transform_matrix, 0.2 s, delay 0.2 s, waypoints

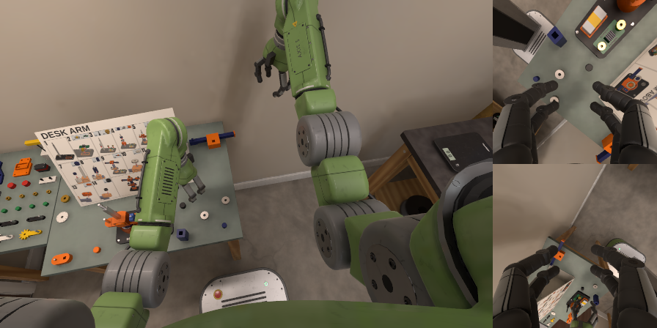R 654 -201 335, 14 9 -99, -84 -52 -16, 49, tips 19 -33 146, 18 32 147, -18 33 147, -18 -34 147. L 438 114 146, -12 2 -99, 77 64 -8, 52, tips 19 34 146, 18 -34 146, -18 -33 146, -18 34 146. Base. Camera 100 -13 856, 48 -9 -87, -19 -98 0
right matrix: 0.532 -0.836 0.138 0.654 -0.847 -0.524 0.089 -0.201 -0.003 -0.164 -0.986 0.335; gripper: 0.049; thumb: 0.019 -0.033 0.146; index: 0.018 0.032 0.147; middle: -0.018 0.033 0.147; ring: -0.018 -0.034 0.147
left matrix: -0.631 0.766 -0.121 0.438 0.770 0.638 0.024 0.114 0.096 -0.078 -0.992 0.146; gripper: 0.052; thumb: 0.019 0.034 0.146; index: 0.018 -0.034 0.146; middle: -0.018 -0.033 0.146; ring: -0.018 0.034 0.146
base: 0.000 0.000 0.000

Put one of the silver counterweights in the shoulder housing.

right matrix: 0.532 -0.836 0.134 0.653 -0.847 -0.525 0.086 -0.201 -0.002 -0.160 -0.987 0.336; gripper: 0.050; thumb: 0.019 -0.033 0.147; index: 0.018 0.033 0.147; middle: -0.018 0.033 0.146
left matrix: -0.617 0.779 -0.117 0.424 0.784 0.621 0.001 0.048 0.074 -0.091 -0.993 0.084; thumb: 0.019 0.035 0.147; index: 0.018 -0.034 0.147; ring: -0.018 0.032 0.147
